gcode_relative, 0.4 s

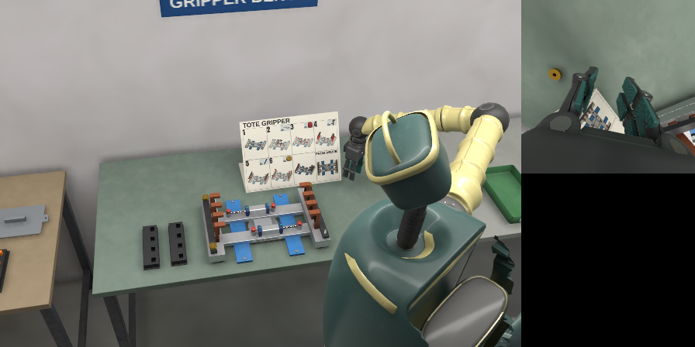R 614 -636 98, 0 0 -100, -16 99 0, 44. Base. Camera -255 760 1568, 52 -51 -68, -69 -72 2

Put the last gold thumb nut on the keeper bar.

G91 G1 X22.5 Y-62.8 Z-18.6 A0.1 B0.3 C20.6 S43.8
M100 (base) -0.2 0.0 -0.1
